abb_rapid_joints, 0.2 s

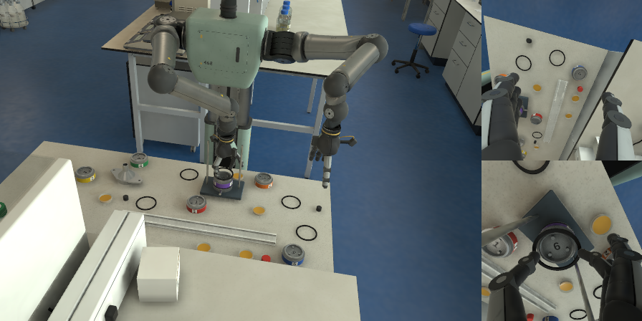R joints 86 -9 -122 111 -60 -15 61, 270 62 109, -1 1 -100, -83 55 2, 61, tips 0 -45 145, 23 78 145, 0 33 146, -23 79 145. L joints 128 64 -132 104 -80 14 -45, 483 431 333, 0 -1 -100, 98 18 0, 126, tips 0 76 145, 23 -74 147, 0 -74 147, -23 -74 147. Torso joints 882. Base. Camera 1661 288 1162, -81 -9 -58, -16 98 7
T_ROB_R: MoveAbsJ [85.6,-9.4,-122.2,110.8,-60.5,-14.6,61.0], vmax, fine, tool0;
T_ROB_R: g_MoveTo 60.7;
T_ROB_R: Set_thumb [0.0,-45.0,145.0];
T_ROB_R: Set_index [23.0,77.8,145.3];
T_ROB_R: Set_middle [0.0,33.5,146.2];
T_ROB_R: Set_ring [-23.0,79.3,144.9];
T_ROB_L: MoveAbsJ [127.7,64.4,-131.6,103.6,-79.6,13.7,-44.9], vmax, fine, tool0;
T_ROB_L: g_MoveTo 126.1;
T_ROB_L: Set_thumb [0.0,75.7,144.9];
T_ROB_L: Set_index [23.0,-74.1,146.5];
T_ROB_L: Set_middle [0.0,-74.1,146.5];
T_ROB_L: Set_ring [-23.0,-74.1,146.5];
Set_torso [882.2];
Set_base [0.0,0.0,0.0];

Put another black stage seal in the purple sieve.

T_ROB_R: MoveAbsJ [84.3,-9.6,-123.4,109.4,-59.6,-15.5,59.9], vmax, fine, tool0;
T_ROB_R: g_MoveTo 45.8;
T_ROB_R: Set_thumb [0.0,-36.5,144.4];
T_ROB_R: Set_index [23.0,77.7,145.4];
T_ROB_R: Set_middle [0.0,19.2,143.6];
T_ROB_R: Set_ring [-23.0,79.1,145.0];
Set_base [0.0,0.1,0.0];
